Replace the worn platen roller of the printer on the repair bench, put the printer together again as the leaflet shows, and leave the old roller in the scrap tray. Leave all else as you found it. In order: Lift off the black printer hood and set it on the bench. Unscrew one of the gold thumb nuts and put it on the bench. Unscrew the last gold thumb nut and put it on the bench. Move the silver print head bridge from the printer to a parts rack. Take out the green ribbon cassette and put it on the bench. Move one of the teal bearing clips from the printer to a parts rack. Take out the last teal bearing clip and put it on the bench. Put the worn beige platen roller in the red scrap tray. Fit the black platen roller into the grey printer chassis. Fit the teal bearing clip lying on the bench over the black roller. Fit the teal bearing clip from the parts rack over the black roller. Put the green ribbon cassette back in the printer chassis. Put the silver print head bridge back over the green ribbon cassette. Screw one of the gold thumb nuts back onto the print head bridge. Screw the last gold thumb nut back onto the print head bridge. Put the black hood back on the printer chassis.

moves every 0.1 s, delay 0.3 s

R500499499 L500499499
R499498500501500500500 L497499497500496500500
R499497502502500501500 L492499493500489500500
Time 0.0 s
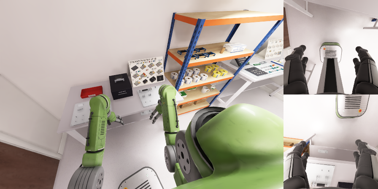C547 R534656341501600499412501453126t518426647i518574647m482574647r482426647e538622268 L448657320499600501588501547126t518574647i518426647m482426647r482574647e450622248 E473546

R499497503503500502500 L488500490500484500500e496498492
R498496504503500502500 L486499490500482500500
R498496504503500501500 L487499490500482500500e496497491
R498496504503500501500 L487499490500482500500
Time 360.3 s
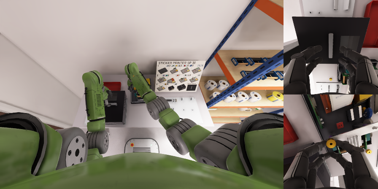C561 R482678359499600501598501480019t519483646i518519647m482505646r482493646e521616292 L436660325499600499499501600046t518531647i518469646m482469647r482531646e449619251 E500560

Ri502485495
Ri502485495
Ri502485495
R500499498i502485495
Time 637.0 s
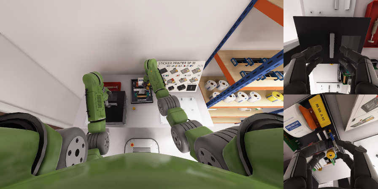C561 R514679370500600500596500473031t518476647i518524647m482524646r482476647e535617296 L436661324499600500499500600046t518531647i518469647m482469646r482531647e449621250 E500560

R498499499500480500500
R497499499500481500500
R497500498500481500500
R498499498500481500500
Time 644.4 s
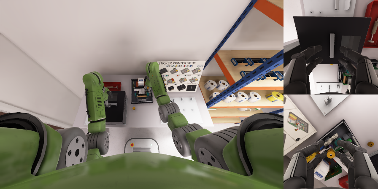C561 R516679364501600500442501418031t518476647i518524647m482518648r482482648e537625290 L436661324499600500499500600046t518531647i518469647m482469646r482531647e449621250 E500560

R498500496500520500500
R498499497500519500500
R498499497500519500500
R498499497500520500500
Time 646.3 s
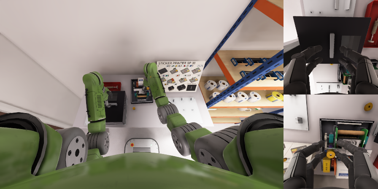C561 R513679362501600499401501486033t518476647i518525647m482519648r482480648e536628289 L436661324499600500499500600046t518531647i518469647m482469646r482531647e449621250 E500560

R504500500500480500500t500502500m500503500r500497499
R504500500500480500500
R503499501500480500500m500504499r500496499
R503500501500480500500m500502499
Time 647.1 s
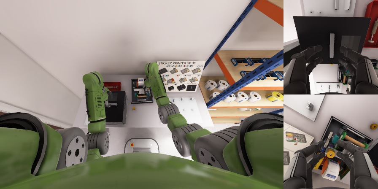C561 R515679363501600500418500443032t518476647i518524647m482524647r482476647e536627289 L436661324499600500499500600046t518531647i518469647m482469646r482531647e449621250 E500560

R503500501500481500500
R503500502500480500500
R502500502500480500500
R501499502500480500500
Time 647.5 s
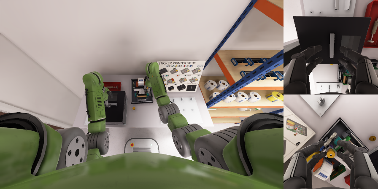C561 R516679363501600500437501423032t518476647i518524647m482524647r482476646e537626289 L436661324499600500499500600046t518531647i518469647m482469646r482531647e449621250 E500560

R501499501501481500500
R501499501501481500500
R501499502500480500500
R501499502500480500500
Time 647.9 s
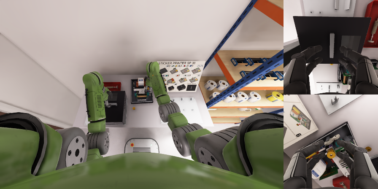C561 R516679365501600500461500408032t518476647i518524647m482524647r482476646e537625290 L436661324499600500499500600046t518531647i518469647m482469646r482531647e449621250 E500560

R501499502500481500500
R501499501500481500500
R501498502501480500500
R501499502501480500500
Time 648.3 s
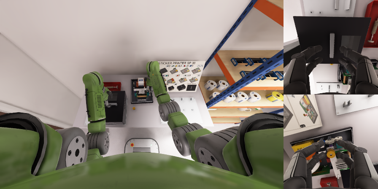C561 R517679366501600501488501401032t518476647i518524647m482524647r482476646e537624291 L436661324499600500499500600046t518531647i518469647m482469646r482531647e449621250 E500560

R500500502500480500500
R499499502500481500500
R499499502500481500500
R500500501500480500500
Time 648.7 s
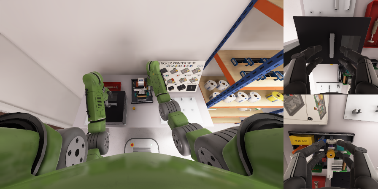C561 R517679367501600501517501401032t518476647i518524647m482524647r482476646e537623292 L436661324499600500499500600046t518531647i518469647m482469646r482531647e449621250 E500560

R499499501500480500500
R499499501501481500500
R499498502501481500500
R499499502500480500500
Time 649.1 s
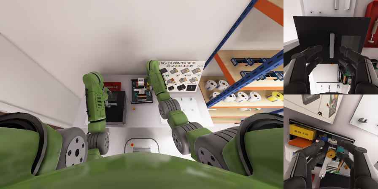C561 R516679368500600501543501410032t518476647i518524647m482524647r482476646e536621293 L436661324499600500499500600046t518531647i518469647m482469646r482531647e449621250 E500560

R498499502500480500500
R498500501500480500500
R499500500500481500500
R499500500500481500500
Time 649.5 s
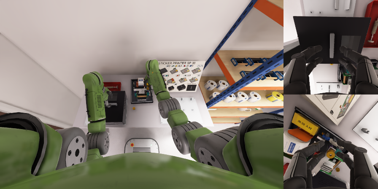C561 R516679369500600501567501426032t518476647i518524647m482524647r482476646e536620294 L436661324499600500499500600046t518531647i518469647m482469646r482531647e449621250 E500560

R498499500501480500500
R498499500501480501500
R498499500500481501500
R498499500500481500500
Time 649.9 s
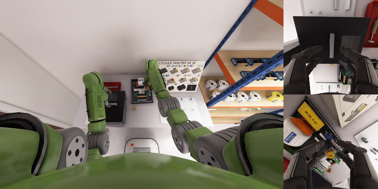C561 R515679370500600501585501447032t518476647i518524647m482524647r482476646e535619295 L436661324499600500499500600046t518531647i518469647m482469646r482531647e449621250 E500560

R497499500500480500500
R497499499500480500500
R497499499500480500500
R497499499501481500500
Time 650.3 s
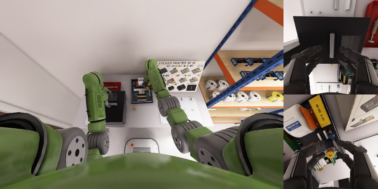C561 R514679370499600501596501473032t518476647i518524647m482524647r482476646e535618296 L436661324499600500499500600046t518531647i518469647m482469646r482531647e449621250 E500560

R497499499501481500500
R498499499500480500500e498493502
R498499499500480500500
R497499498500480500500
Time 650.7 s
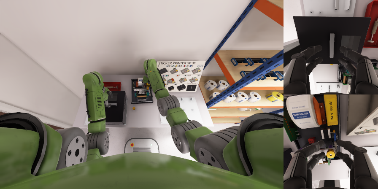C561 R513679370499600501600501501032t518476647i518524647m482524647r482476646e534617296 L436661324499600500499500600046t518531647i518469647m482469646r482531647e449621250 E500560

R497499498500481500500
R498498498500481500500
R498498497500480500500
R498499496500480500500
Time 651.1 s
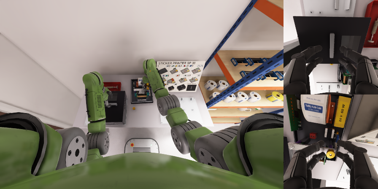C561 R511679370499600501596501529032t518476647i518524647m482524647r482476646e533615296 L436661324499600500499500600046t518531647i518469647m482469646r482531647e449621250 E500560

R498500497500480500500
R498499498500481500500
R498499497500482500500
R499499497500488501500
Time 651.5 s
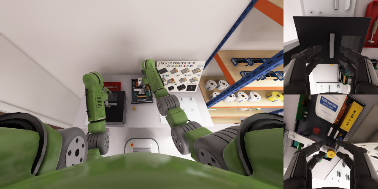C561 R510678369499600500584501555032t518476647i518524647m482524647r482476646e533614296 L436661324499600500499500600046t518531647i518469647m482469646r482531647e449621250 E500560

hold
hold
hold
R501501499500501499500
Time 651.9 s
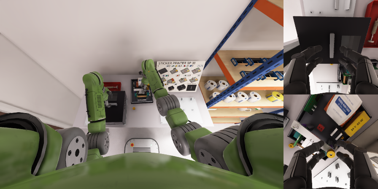C561 R509678369498600500568501573032t518476647i518524647m482524647r482476646e533614295 L436661324499600500499500600046t518531647i518469647m482469646r482531647e449621250 E500560

R501502500
hold
R501499499501500500500
hold
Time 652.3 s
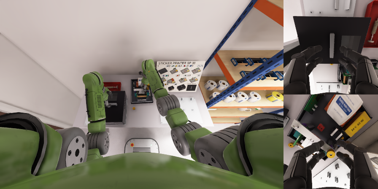C561 R509679369499600500568501573032t518476647i518524647m482524647r482476646e533614295 L436661324499600500499500600046t518531647i518469647m482469646r482531647e449621250 E500560

hold
Rm500492500r500507501
hold
Rm500492500r500507501
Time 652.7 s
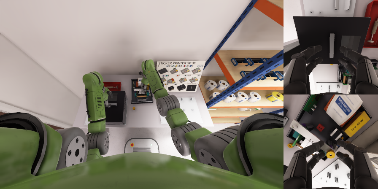C561 R510679369499600501568500573032t518476647i518524647m482524647r482476646e533614295 L436661324499600500499500600046t518531647i518469647m482469646r482531647e449621250 E500560

Rm500492499r500509499
Rm500491499r500510499
Rm500490498r500510498
Rm500489497
Rm500487495
Rm500486495
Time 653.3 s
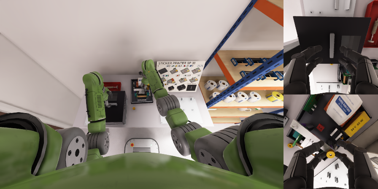C561 R510679369499600501568500573032t518476647i518524647m482518648r482481649e533614295 L436661324499600500499500600046t518531647i518469647m482469646r482531647e449621250 E500560

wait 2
R501500499500504500500
R502500500500511500500
R502500501500517500500
R503500501500520500500
R503500501500520500500
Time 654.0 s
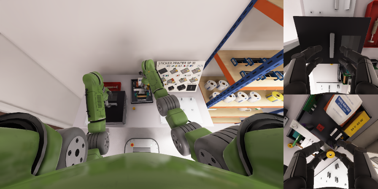C561 R510679369499600500569500572032t518476647i518524647m482517648r482481649e533614295 L436661324499600500499500600046t518531647i518469647m482469646r482531647e449621250 E500560

R503500501501520500500
R503500500501520500500
R503500500500520500500
R503500500500520501500
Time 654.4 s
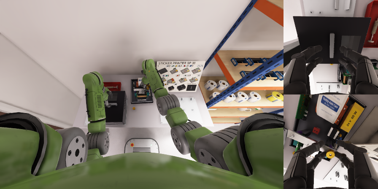C561 R511679370499600500586500552032t518476647i518524647m482517648r482481649e533614296 L436661324499600500499500600046t518531647i518469647m482469646r482531647e449621250 E500560

R503500500501520500500
R503500499501520500500
R503500499500519500500
R503500499500519500500
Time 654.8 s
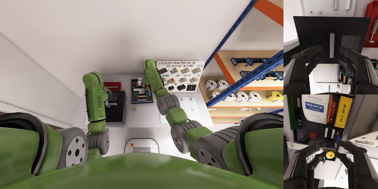C561 R512679370499600501597501525032t518476647i518524647m482517648r482481649e533615297 L436661324499600500499500600046t518531647i518469647m482469646r482531647e449621250 E500560

R503500499500520500500
R504500499500520500500
R503500499500520500500
R503500499501520500500
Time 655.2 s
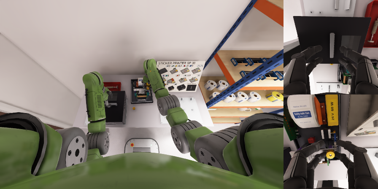C561 R513679371500600501600500498032t518476647i518524647m482517648r482481649e534616296 L436661324499600500499500600046t518531647i518469647m482469646r482531647e449621251 E500560

R503500498501520500500
R503500498500519500500
R503500498500519500500
R503500498500520500500
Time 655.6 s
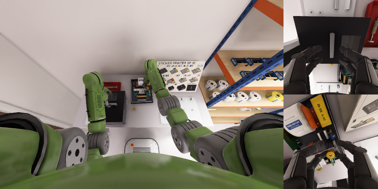C561 R514679370500600501595501469032t518476647i518524647m482517648r482481649e535617296 L436661324499600500499500600046t518531647i518469647m482469646r482531647e449621251 E500560

R503500498500520500500
R502500498500520500500
R502500497501520500500
R503500497501520499500
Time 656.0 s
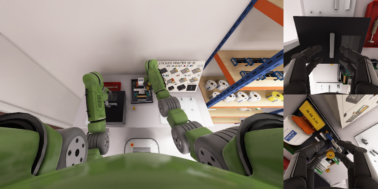C561 R515679370500600501583501444032t518476647i518524647m482517648r482481649e535618295 L436661324499600500499500600046t518531647i518469647m482469646r482531647e449621251 E500560

R503500497500520499500
R502500497500520500500
R502500497500520500500
R502500497500519500500
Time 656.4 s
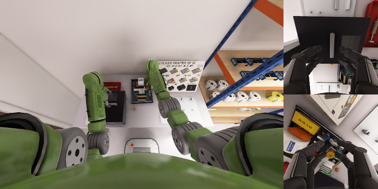C561 R516679369500600502564501423032t518476647i518524647m482517648r482481649e536620294 L436661324499600500499500600046t518531647i518469647m482469646r482531647e449621251 E500560

R502500497500519500500
R501500497500520500500
R501500497501520500500
R501500497501520500500
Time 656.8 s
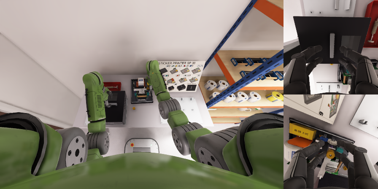C561 R517679368501600501540501408032t518476647i518524647m482517648r482481649e536621293 L436661324499600500499500600046t518531647i518469647m482469646r482531647e449621251 E500560

R500500497500520500500
R500500497500520500500
R500500497500519500500
R500500496500520500500
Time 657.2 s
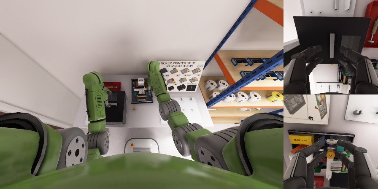C561 R517679367501600501513501401032t518476647i518524647m482517648r482481649e537623292 L436661324499600500499500600046t518531647i518469647m482469646r482531647e449621251 E500560

R500500496500520499500
R500500496500520499500
R500500497500520500500
R500500497500520500500
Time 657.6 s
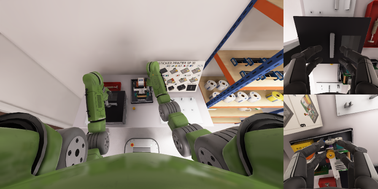C561 R517679365501600501485501401032t518476647i518524647m482517648r482481649e537624291 L436661324499600500499500600046t518531647i518469647m482469646r482531647e449621251 E500560

R500499497500519500500
R499500498500519500500
R499500498500520500500
R499500498500520500500
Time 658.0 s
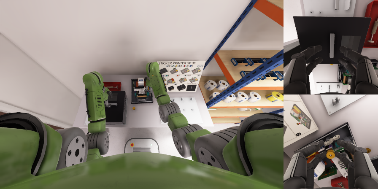C561 R517679364501600500458501409032t518476647i518524647m482517648r482481649e537625290 L436661324499600500499500600046t518531647i518469647m482469646r482531647e449621251 E500560

R499500498501520500500
R499499498501520500500
R499499498500520500500
R499499499500520500500
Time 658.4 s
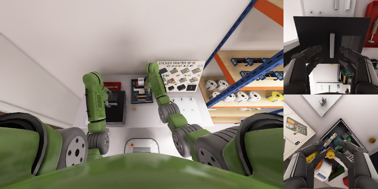C561 R516679363501600500434501425032t518476647i518524647m482517648r482481649e537626289 L436661324499600500499500600046t518531647i518469647m482469646r482531647e449621251 E500560

R499499499500520500500
R498499499500520500500
R498499499500519500500
R499499499500519500500
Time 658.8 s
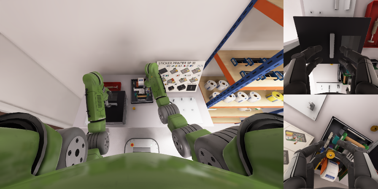C561 R515679363501600500416501446032t518476647i518524647m482517648r482481649e536627289 L436661324499600500499500600046t518531647i518469647m482469646r482531647e449621251 E500560

R498499499501520500500
R499499500501516500500
R500499500500508500500
hold
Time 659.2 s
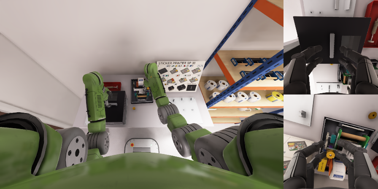C561 R514679362501600499404501471032t518476647i518524647m482517648r482481649e536627289 L436661324499600500499500600046t518531647i518469647m482469646r482531647e449621251 E500560

hold
Rm500497499r500507498
Rm500499500r500502500
Ri500501500m500501500r500499500
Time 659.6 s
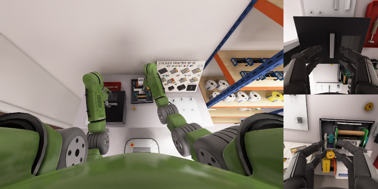C561 R513679362501600499401501486032t518476647i518524647m482517648r482481649e535627289 L436661324499600500499500600046t518531647i518469647m482469646r482531647e449621251 E500560

Rt500498500i500502500r500498500
R501499499500499501500t500497500i500503500m500501500r500498500
R502499499500492501500i500502500r500498500
R504500499501485500500t500501500i500499500m500501499r500498500
R504500499501481500500t500503500i500498500
R504499499500480500500i500497500
